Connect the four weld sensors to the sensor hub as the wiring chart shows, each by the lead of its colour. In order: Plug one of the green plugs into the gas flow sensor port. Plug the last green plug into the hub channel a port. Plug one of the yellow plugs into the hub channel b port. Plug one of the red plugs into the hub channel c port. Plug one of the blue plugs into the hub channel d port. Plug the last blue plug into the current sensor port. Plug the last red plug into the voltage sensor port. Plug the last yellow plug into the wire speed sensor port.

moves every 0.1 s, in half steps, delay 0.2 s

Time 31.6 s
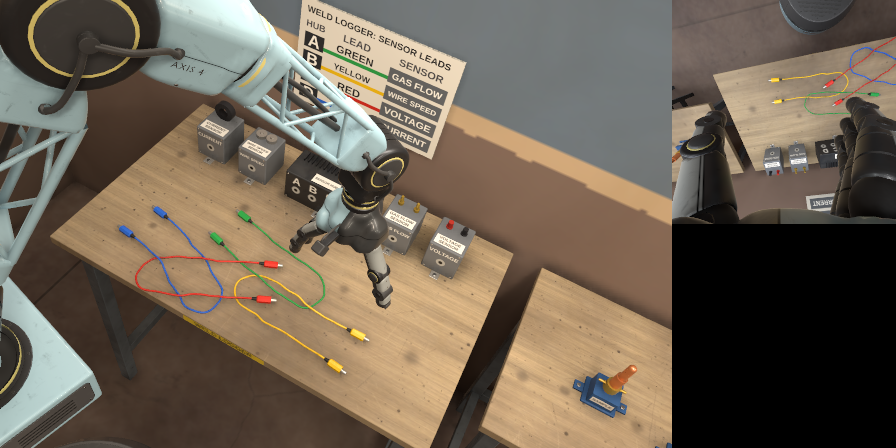C551 R531714400500600500425500566152t500408676i530590678m500590678r470590678e456569355

hold
B504500500
B516500500
B531500499
B544500498
B553500498
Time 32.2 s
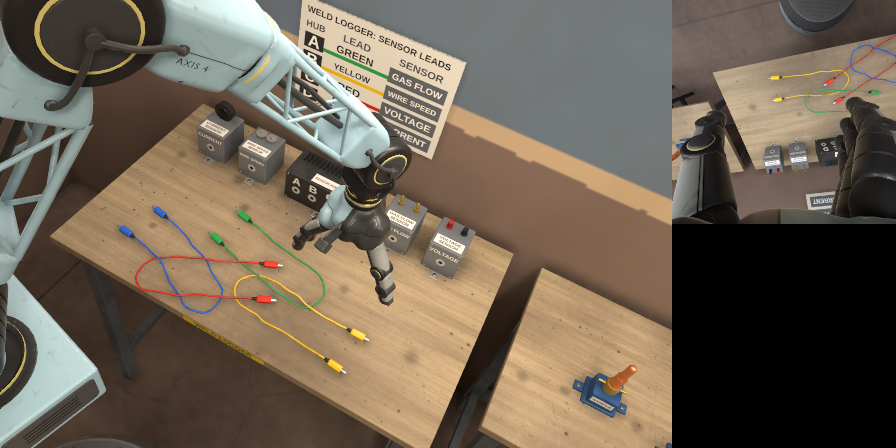C551 R535714404501600500425500566152t500408676i530590678m500590678r470590678e460569360

B558500498
B558500498
B553500498
B543500499
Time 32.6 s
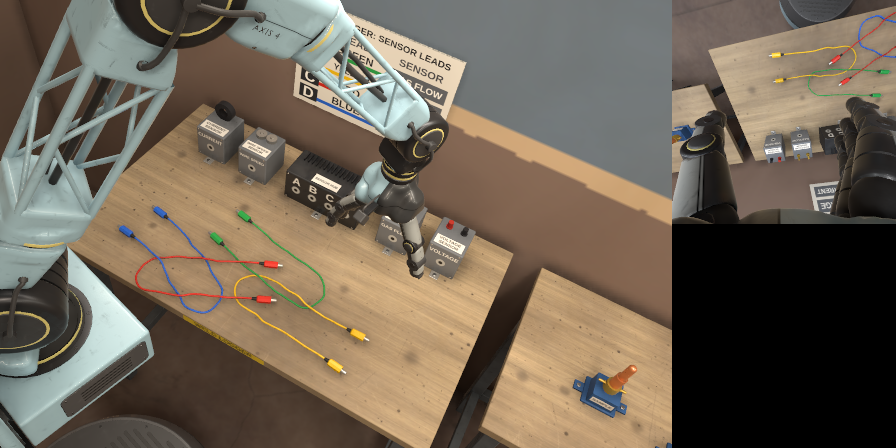C551 R553714423500600500425500567152t500408676i530590678m500590678r470590678e476569377

B529500499
B514500499
hold
hold
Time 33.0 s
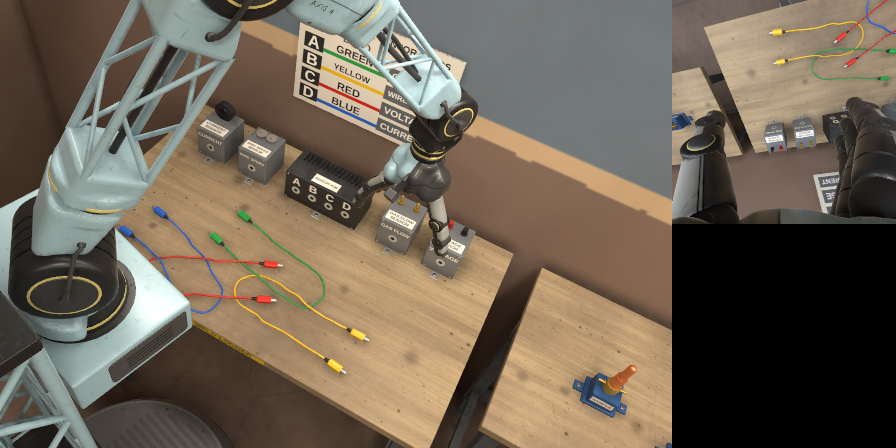C551 R560714430500600500426500567152t500408676i530590678m500590678r470590678e485569387

hold
hold
Ri500502499r500502499
Ri500510495r500510495
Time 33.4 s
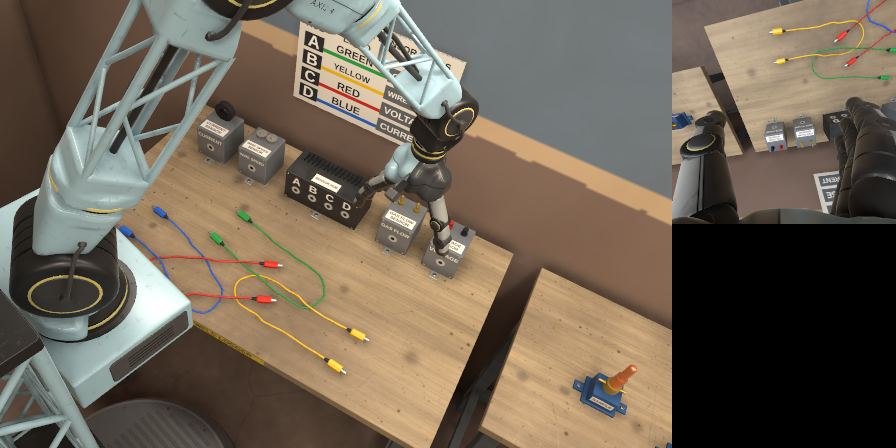C551 R560714430500600500426500567152t500408676i530590678m500590678r470590678e485569386

Ri500520490r500520490
Ri500523487r500523487
Ri500525484r500525484
Ri500516489r500516489
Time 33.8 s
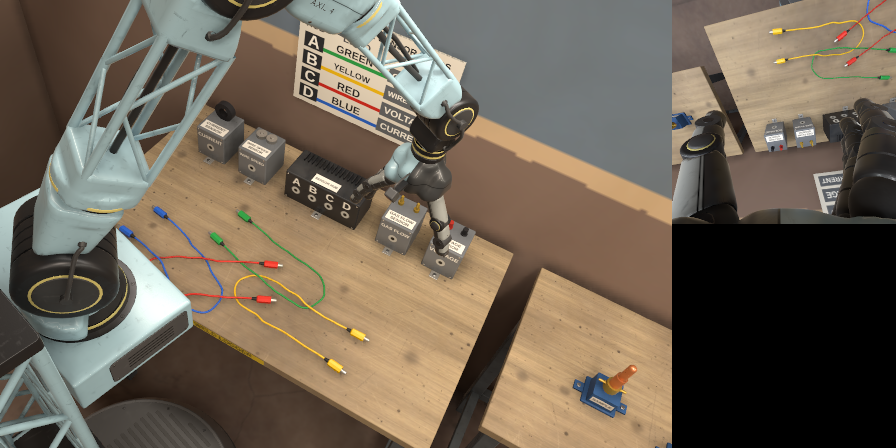C551 R560714430500600500426500567152t500408676i530607670m500590678r470607670e485569386

Ri500511491r500511491
hold
hold
R487512510500492500500t500503500m500497500
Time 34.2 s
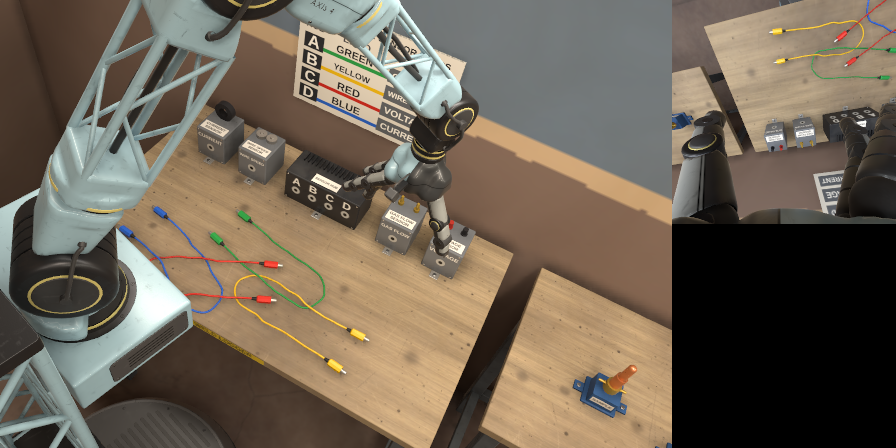C551 R560714430500600500426500567152t500407676i530624658m500590678r470624658e485569386

R470526522502484501500t500507500m500494500
R455538533503476500500t500510500m500491500
R448544538503472500500t500511500m500490500
R444548540503470500500t500510499m500489499
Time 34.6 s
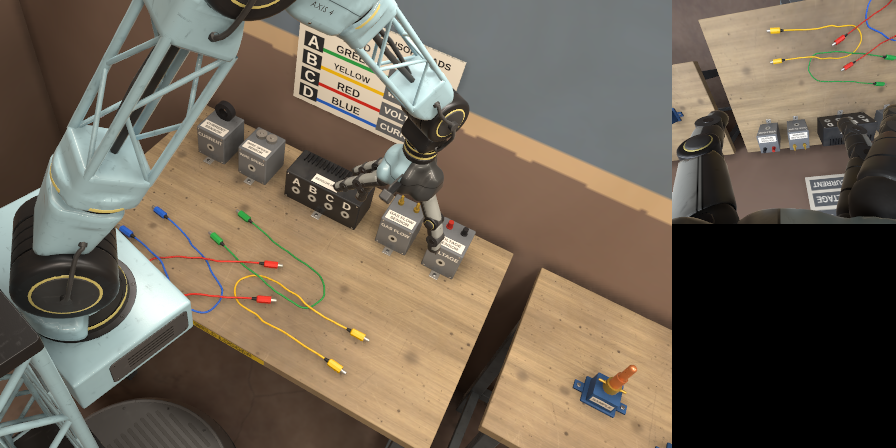C551 R555719434500600501419500559147t500414676i530625657m500584679r470625657e486569388

R446548541503468500500t500508499m500489499
R446548541504468501500t500507500m500490500
R443548541504470501500t500506500m500490500
R444548540504470501500t500507500m500489500
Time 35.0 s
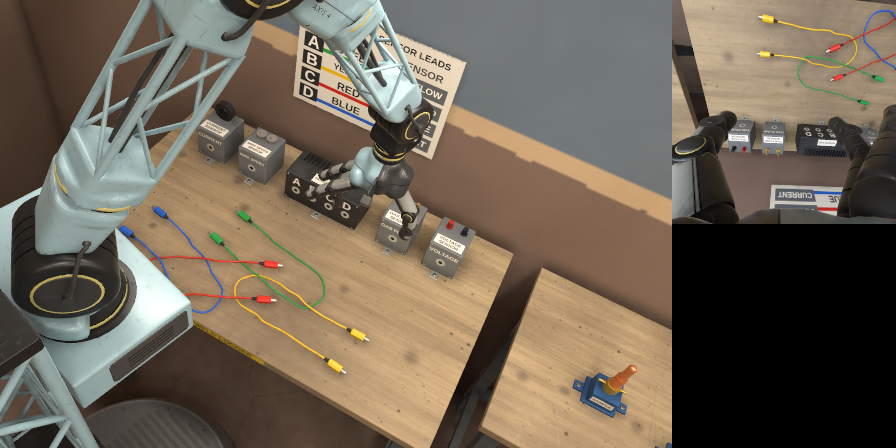C551 R543729443500600503408499538123t500424676i530625657m500570678r470625657e489572391

R445548543504470501500t500507500m500488500
R444548540503470503500t500508500m500488500
R444548540503470503500t500508500m500488500
R446548541503470503500t500509500m500488499
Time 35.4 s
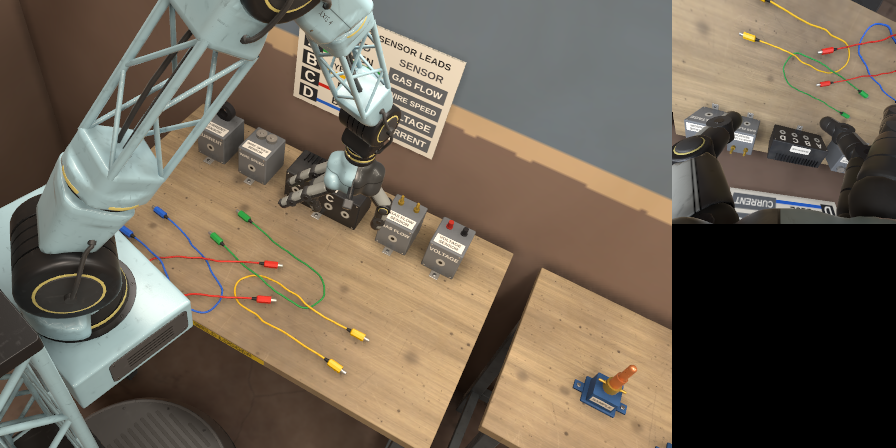C551 R531740452498600505401497517103t500431676i530625657m500557678r470625657e493576397

R446548541504468501500t500509500m500488494
R444548540504468501500t500509500m500488489
R444548540503470503500t500509500m500489485
R444548540502470501500t500509499m500490487
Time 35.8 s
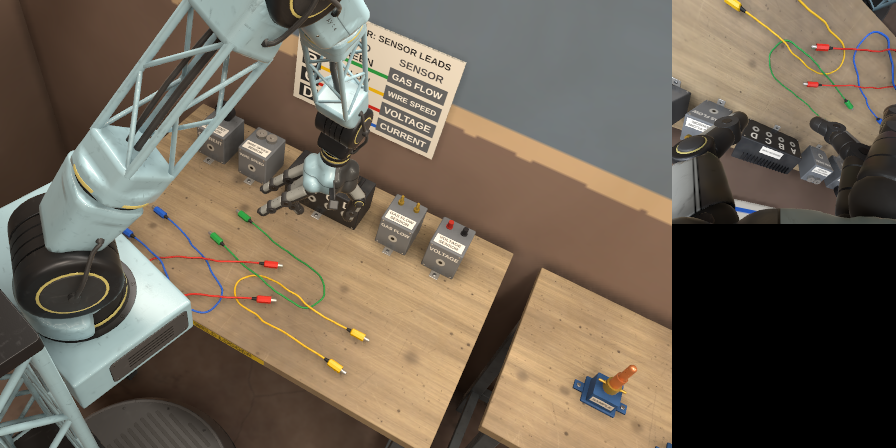C551 R518751462495600506401496491074t500442676i530625657m500540670r470625657e498581405

R446550541502470501500t500509498m500490492
R446548541503470503500t500510493m500490497
R446548541503470503500t500511489m500494500
R446548538503470503500t500511485m500495500e505538558
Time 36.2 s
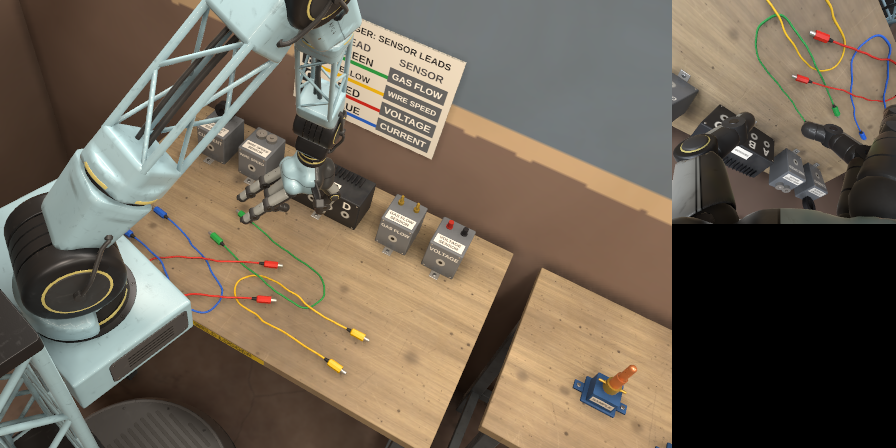C551 R508761470493600506404495471055t500451674i530625657m500529660r470625657e501589415

R444548540502470504500t500511487
R446548541500470503500t500510492
R447548540502470501500t500508497
R446548541503470503500t500507500
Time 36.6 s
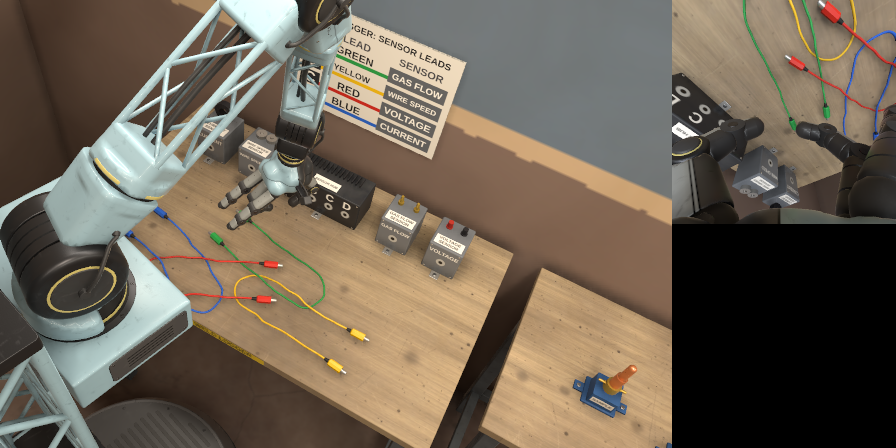C551 R497771478489599504413493450036t500466658i530625657m500525660r470625657e503597428

R444548540502470504500t500506501
R446548541500470503500t500499500i500499501m500497499r500499501
R447546540502470501500t500500499i500495504m500494498r500495504
R455538533502476501500t500502500i500500501m500499500r500500501
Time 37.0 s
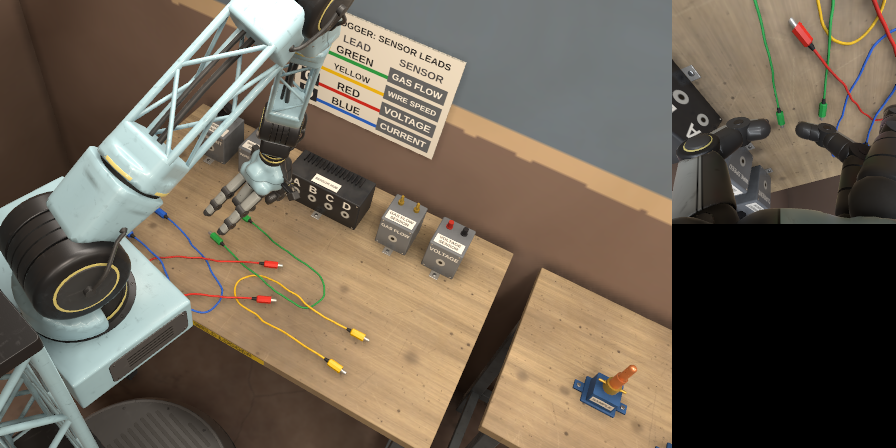C551 R485782487486599502427491432029t500472658i530625657m500524660r470625657e503608439

R467528522502482501500t500503499i500499501m500498499r500499501
R484514510502490501500t500503500i500503498m500503501r500503498
hold
hold
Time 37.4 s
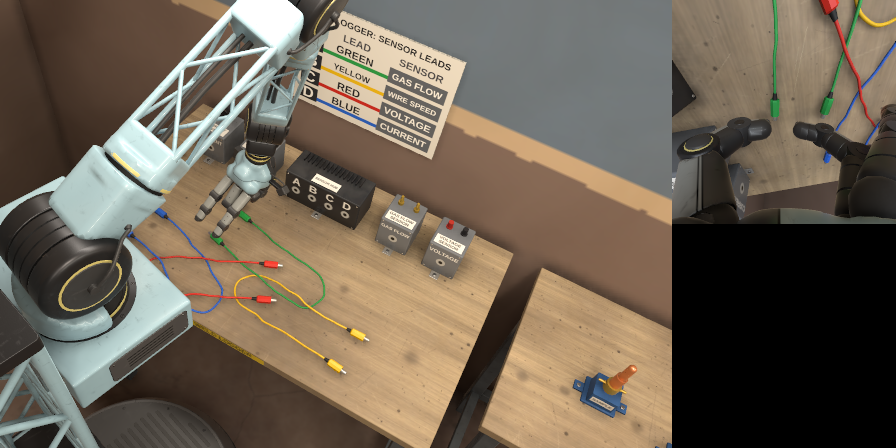C551 R478788492485599501437491422025t500473658i530624658m500521659r470624658e501614447

hold
R500500500
hold
hold
hold
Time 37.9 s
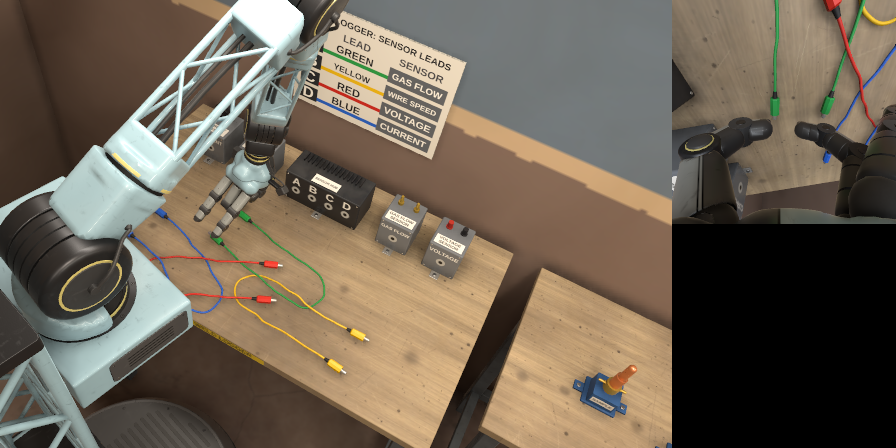C551 R478788492485599501437492423026t500474658i530625657m500523660r470625657e502614447

R503514503
R503530505
R504540508
R504542508
R503542505500500500500
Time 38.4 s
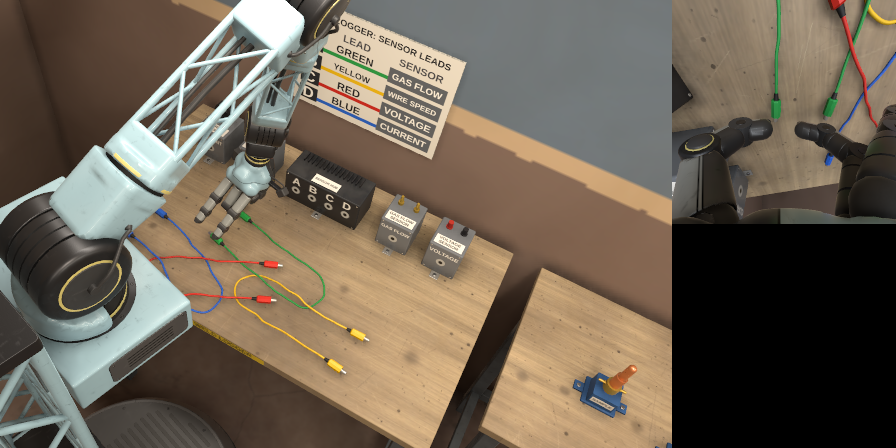C551 R478792493485599501437491423026t500474658i530625657m500523660r470625657e503619449

R503542503
R502536501
R500528500
R498516499
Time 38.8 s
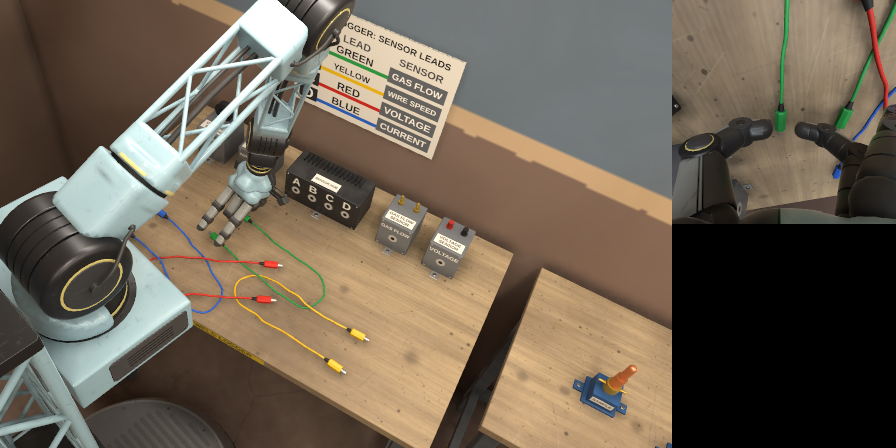C551 R479801494485599501437491423026t500474658i530625657m500523660r470625657e504626453

hold
hold
hold
hold
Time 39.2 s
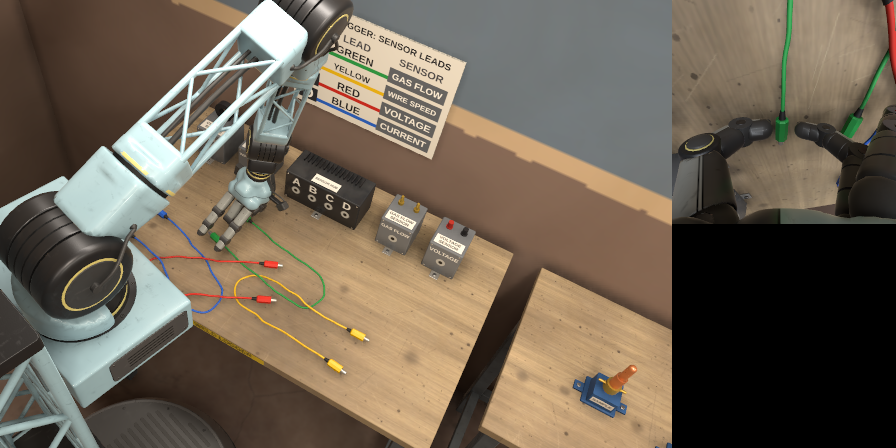C551 R479804494485599501437491423026t500474658i530625657m500523660r470625657e503628455

hold
R500502500
R500504500
R500506500
R500506500
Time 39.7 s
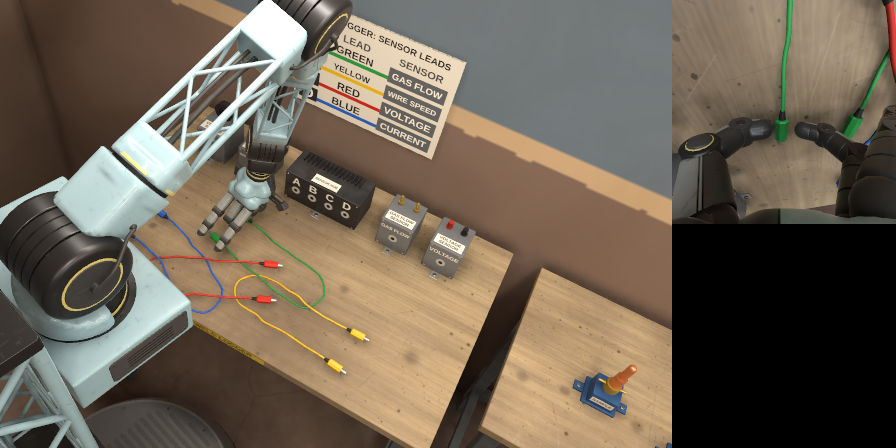C551 R479804494485599501437491423026t500474658i530625657m500523660r470625657e503628455

R500506500
R500506500
R500506500
R500500500
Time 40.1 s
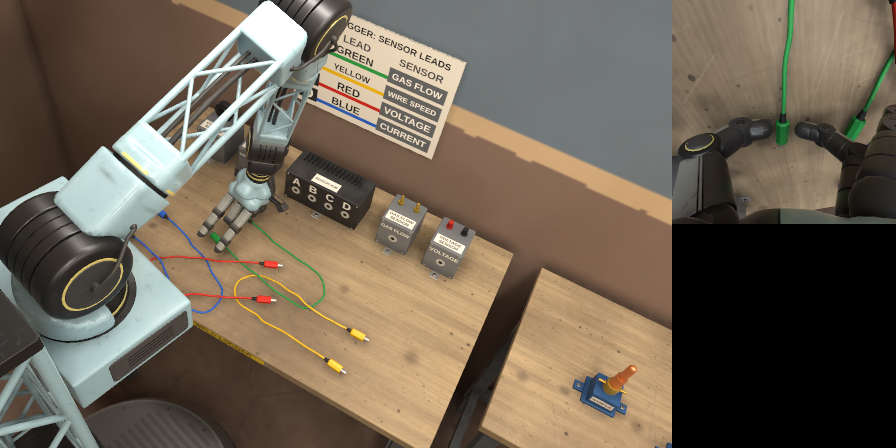C551 R479806494485599501437491423026t500474657i530625657m500523660r470625657e503629455

Rt500499501
hold
hold
hold
hold
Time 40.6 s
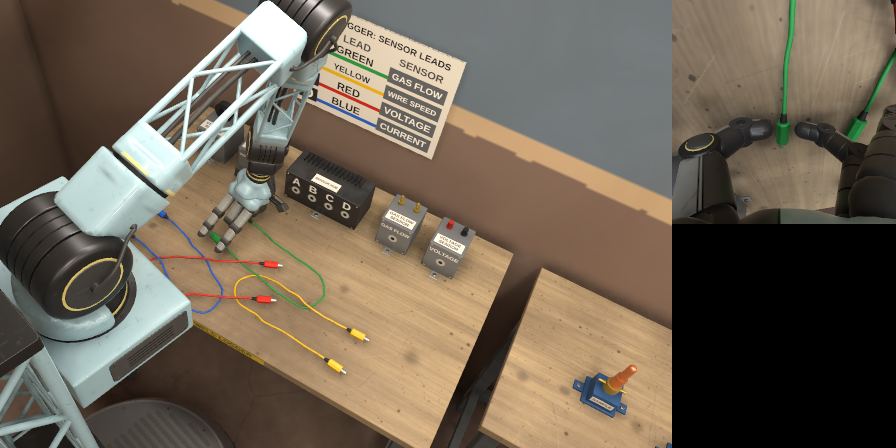C551 R479806494485599501437491423026t500474658i530625657m500523660r470625657e503629455

Rt500502500m500498500
Rt500505500m500495500
hold
Rm500495500
Rt500503500m500495500
Rt500503500m500495500
Rm500495500
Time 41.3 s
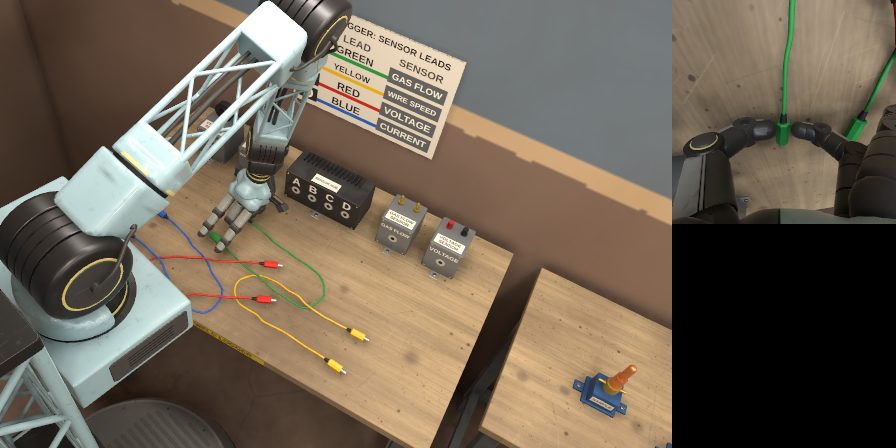C551 R479806494485599501437491423016t500479658i530625657m500518660r470625657e503629455

Rt500503498i500499501m500493496r500499501
Rt500509494i500496504m500483489r500496504
Rt500516490i500492507m500474482r500492507
R501494498t500516490i500491507m500474482r500491507
R501474498t500517490i500492507m500473482r500492507
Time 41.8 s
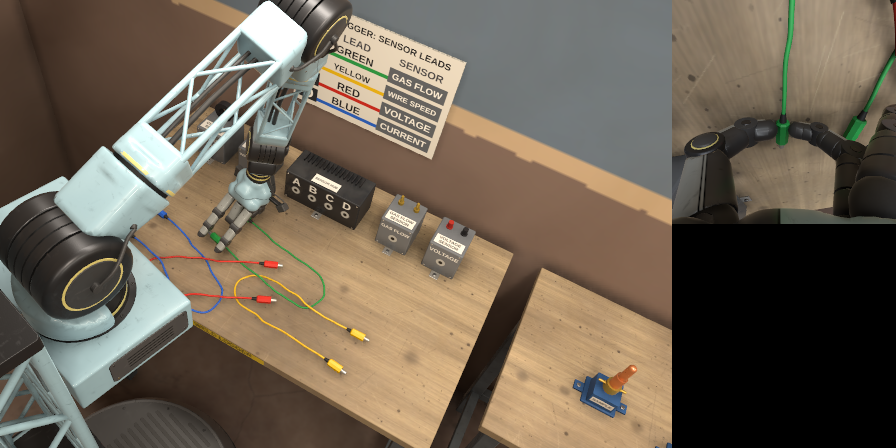C551 R479806494485599501437491423011t500480657i530623659m500514659r470623659e503629455

R507452498499502502500t500517491i500492506m500473483r500492506
R525428492497510503500i500492505r500492505
R548418482495520506500i500492505r500492505e539446423
R572428471492532509500i500493504m500472482r500493504e553460412
